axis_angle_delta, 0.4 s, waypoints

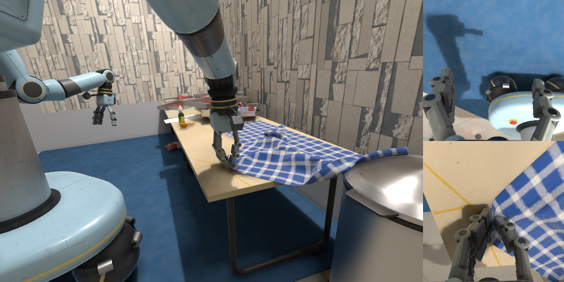R 310 -481 342, 3 -2 -100, 69 -73 3, 3. L 465 241 359, -24 0 -97, 0 -100 0, 104. Camera -158 -704 582, 82 47 -32, 48 -88 -7

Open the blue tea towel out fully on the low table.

right position: 0.0 -0.1 0.2; gripper: 0.0
left position: 0.0 0.0 0.0
